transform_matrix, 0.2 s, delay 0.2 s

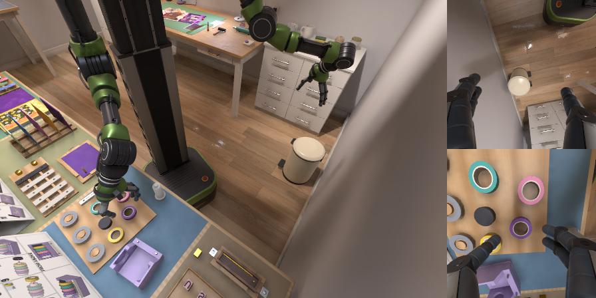R 432 -354 74, -1 0 -100, -28 96 0, 68, tips 0 -43 146, 12 42 146, -12 42 146. L 443 594 168, 0 0 -100, -100 0 0, 126, tips 0 75 145, 12 -74 147, -12 -74 147. Base. Camera 882 -278 761, -51 40 -76, 59 81 3
right matrix: -0.959 -0.285 -0.007 0.432 -0.285 0.959 0.001 -0.354 0.006 0.003 -1.000 0.074; gripper: 0.068; thumb: 0.000 -0.043 0.146; index: 0.012 0.042 0.146; middle: -0.012 0.042 0.146
left matrix: 0.000 -1.000 -0.002 0.443 -1.000 0.000 -0.002 0.594 0.002 0.002 -1.000 0.168; gripper: 0.126; thumb: 0.000 0.075 0.145; index: 0.012 -0.074 0.147; middle: -0.012 -0.074 0.147
base: 0.000 0.000 0.000

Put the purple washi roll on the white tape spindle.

right matrix: -0.959 -0.284 -0.006 0.434 -0.284 0.959 0.001 -0.356 0.005 0.002 -1.000 0.042; thumb: 0.000 -0.043 0.145
left matrix: 0.000 -1.000 -0.001 0.443 -1.000 0.000 -0.001 0.594 0.001 0.001 -1.000 0.168
